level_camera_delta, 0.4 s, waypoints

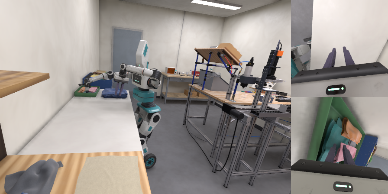R -756 575 1945, -29 66 69, -27 -75 61, 28. L -222 392 1318, -17 98 -6, -84 -18 -51, 30. Base. Camera 1455, 3 29 96, 100 -9 0

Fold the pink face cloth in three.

R487509528501503501500 L500500500 B500500500
